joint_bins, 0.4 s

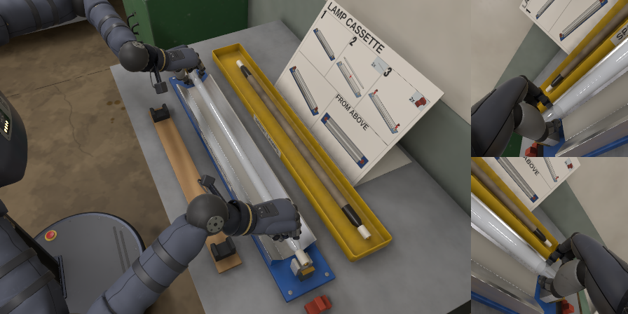R joints 25 53 -13 103 30 -62 17, 614 -430 75, 32 -23 -92, 95 4 32, 9, tips 15 29 124, 16 61 125, 6 44 63, -10 43 56, -22 42 51. L joints 79 31 -89 110 22 -93 78, 593 117 76, 30 25 -92, -95 -4 -32, 10, tips 15 -28 124, 15 -61 125, 7 -45 63, -10 -42 56, -22 -42 51. Torso joints 655. Base. Camera 386 -701 779, 23 56 -79, 92 -38 -1

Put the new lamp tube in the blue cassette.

125 128 128 127 127 131 128 0 128 128 128 128 128 128 128 128 128 128 128 128 128 128 128 126 127 127 126 126 129 129 0 128 128 128 128 128 128 128 128 128 128 128 128 128 128 128 128 128 128 128
